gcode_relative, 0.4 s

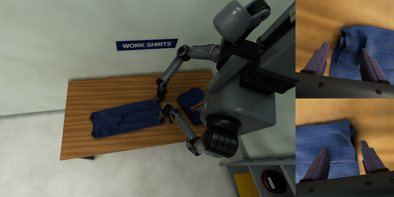R 334 -157 48, 2 1 -100, -81 -59 -2, 59. L 237 -20 49, 2 1 -100, 81 59 2, 59. Base. Camera 310 450 1271, 10 -44 -89, -93 -36 8

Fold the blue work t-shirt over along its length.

T1 G91 G1 X14.0 Y9.3 Z0.4 A-0.1 B0.8 C-0.1 S42.7
T2 G91 G1 X13.2 Y9.5 Z-0.7 A-0.2 B0.8 C0.0 S42.9
